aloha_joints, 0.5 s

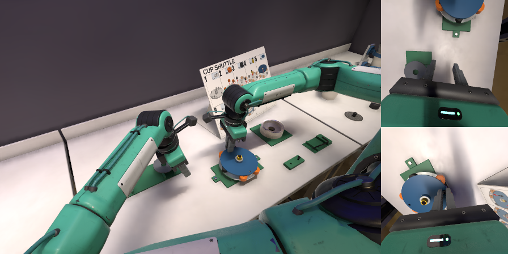R joints 77 6 -90 94 -103 90 10, 494 99 921, 0 0 -100, 98 -21 0, 9. L joints 57 70 -65 119 94 -77 -51, 471 299 947, -3 -35 -94, -100 9 0, 44. Torso joints 664. Base. Camera 80 485 1471, 68 -36 -64, -47 -88 0
[1.002, 1.229, -1.132, 2.070, 1.634, -1.341, -0.897, 0.40, 1.348, 0.103, -1.565, 1.646, -1.793, 1.573, 0.180, 0.08, 0.664, 0.000, 0.000, 0.000]

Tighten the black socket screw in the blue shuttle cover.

[1.002, 1.228, -1.132, 2.069, 1.633, -1.341, -0.897, 0.40, 1.300, 0.104, -1.511, 1.643, -1.831, 1.619, 0.958, 0.06, 0.664, 0.000, 0.000, 0.000]
